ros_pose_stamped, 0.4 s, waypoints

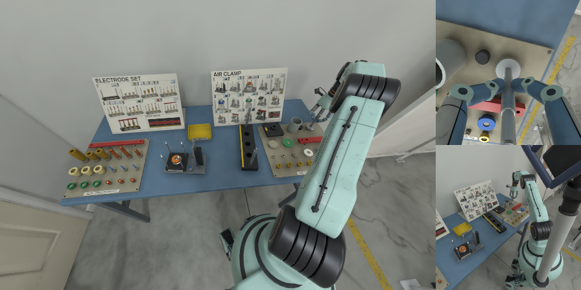R 352 -556 956, 0 0 -100, -57 -82 0, 10, tips 0 -13 146, 10 6 146, -12 7 146. Base. Head -24 54. Camera 39 180 1520, 53 -24 -81, -41 -91 0
pose: {position: {x: 0.3521, y: -0.5565, z: 0.9559}, orientation: {x: -0.955, y: 0.297, z: 0.001, w: 0.000}}
gripper: {position: 0.0102}
thumb: {thumb_x: 0.0000, thumb_y: -0.0128, thumb_z: 0.1460}
index: {index_x: 0.0105, index_y: 0.0064, index_z: 0.1461}
middle: {middle_x: -0.0124, middle_y: 0.0070, middle_z: 0.1459}
base: {forward: 0.0000, left: 0.0000, turn_left: 0.000}
head: {pan: -0.419, tilt: 0.948}

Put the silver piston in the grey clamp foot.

pose: {position: {x: 0.3504, y: -0.5558, z: 0.9662}, orientation: {x: -0.955, y: 0.297, z: 0.001, w: 0.000}}
gripper: {position: 0.0000}
thumb: {thumb_x: 0.0000, thumb_y: 0.0020, thumb_z: 0.1381}
index: {index_x: -0.0079, index_y: -0.0043, index_z: 0.1345}
middle: {middle_x: 0.0053, middle_y: -0.0028, middle_z: 0.1352}
